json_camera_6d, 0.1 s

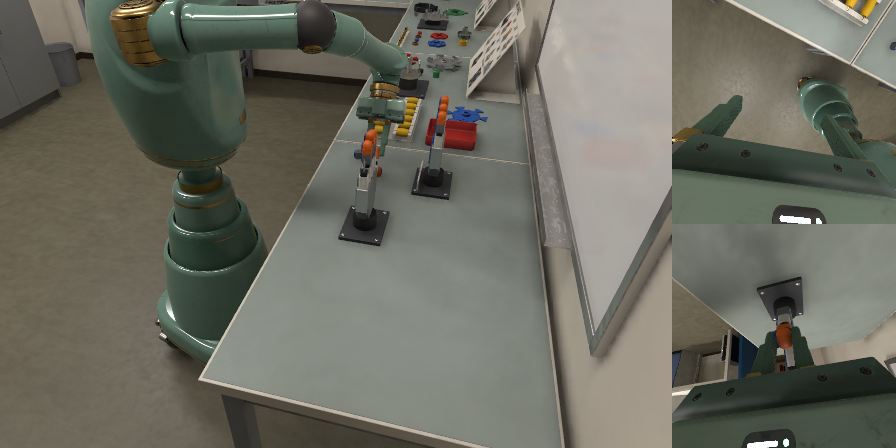R 95 -177 1134, -14 99 5, 97 15 -20, 21. L -66 -649 1496, 0 79 61, -9 61 -79, 110. Base. Camera 711, 0 -79 -61
{"right": {"position": [0.095, -0.177, 1.134], "rotation": [0.208, -0.024, 0.978, 0.967, 0.152, -0.202], "gripper": 0.021}, "left": {"position": [-0.066, -0.649, 1.496], "rotation": [0.996, 0.055, -0.065, -0.085, 0.611, -0.787], "gripper": 0.110}, "base": [0.000, 0.000, 0.000]}

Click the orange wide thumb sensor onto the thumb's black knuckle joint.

{"right": {"position": [0.094, -0.174, 1.135], "rotation": [0.207, -0.025, 0.978, 0.968, 0.153, -0.201], "gripper": 0.000}, "left": {"position": [-0.066, -0.649, 1.496], "rotation": [0.996, 0.055, -0.065, -0.085, 0.611, -0.787], "gripper": 0.110}, "base": [0.000, 0.000, 0.000]}
